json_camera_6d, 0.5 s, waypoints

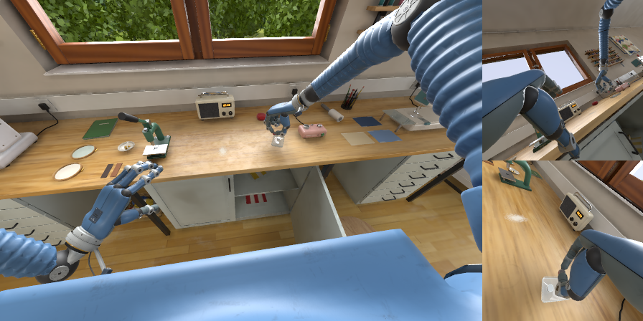R 199 -166 958, 0 68 73, -74 -49 46, 2, tips 30 53 176, 33 91 179, 11 70 114, -18 65 101. L -348 117 645, 40 -22 89, -22 92 32, 154, tips 27 17 196, 37 -167 198, 7 -168 200, -22 -169 194. Head -8 46. Camera 1467, 0 -69 -73
{"right": {"position": [0.199, -0.166, 0.958], "rotation": [-0.676, 0.541, -0.500, -0.737, -0.495, 0.460], "gripper": 0.002, "thumb": [0.030, 0.053, 0.176], "index": [0.033, 0.091, 0.179], "middle": [0.011, 0.070, 0.114], "ring": [-0.018, 0.065, 0.101]}, "left": {"position": [-0.348, 0.117, 0.645], "rotation": [0.891, 0.327, -0.317, -0.223, 0.920, 0.321], "gripper": 0.154, "thumb": [0.027, 0.017, 0.196], "index": [0.037, -0.167, 0.198], "middle": [0.007, -0.168, 0.200], "ring": [-0.022, -0.169, 0.194]}, "head": [-0.139, 0.804]}

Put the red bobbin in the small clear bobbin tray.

{"right": {"position": [0.232, -0.145, 0.973], "rotation": [-0.619, 0.571, -0.539, -0.785, -0.450, 0.426], "gripper": 0.001, "thumb": [0.029, 0.054, 0.176], "index": [0.034, 0.090, 0.178], "middle": [0.011, 0.070, 0.114], "ring": [-0.018, 0.065, 0.101]}, "left": {"position": [-0.348, 0.117, 0.646], "rotation": [0.891, 0.323, -0.318, -0.222, 0.923, 0.316], "gripper": 0.154, "thumb": [0.027, 0.017, 0.196], "index": [0.037, -0.167, 0.198], "middle": [0.007, -0.168, 0.200], "ring": [-0.022, -0.169, 0.194]}, "head": [-0.140, 0.804]}
